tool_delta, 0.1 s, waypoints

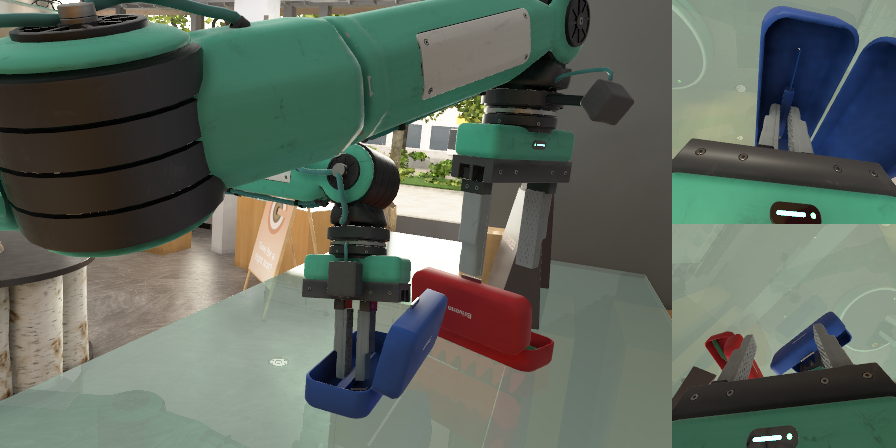R 164 110 494, 0 100 0, -83 0 -56, 70. L 39 256 550, 3 96 -28, 91 -14 -38, 11. Camera 278, 1 18 98, 100 -8 0

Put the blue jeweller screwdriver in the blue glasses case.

R500499500501502500500 L500500499500500499489
